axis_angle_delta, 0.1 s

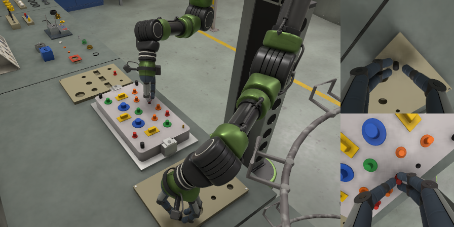R 452 -46 72, -2 -3 -100, -63 -77 4, 0, tips 0 -10 145, 12 9 147, -12 6 146. L 616 379 26, 0 0 -100, 65 -76 0, 18, tips 0 18 145, 12 -17 147, -12 -17 146. Base. Camera 849 680 668, -43 -64 -64, -83 56 0

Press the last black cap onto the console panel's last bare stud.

right position: 0.0 0.0 -0.9; rotation: -0.47 0.86 -0.19 0.1; gripper: 0.0; thumb: 0.0 0.3 -0.2; index: 0.0 -0.4 -0.2; middle: 0.0 -0.2 -0.1
left position: 0.0 0.0 -0.2; rotation: 0.68 -0.72 -0.13 0.1; gripper: 0.9; thumb: 0.0 -0.4 0.0; index: 0.0 0.5 -0.1; middle: 0.0 0.3 0.0
base: 0.0 0.0 0.0
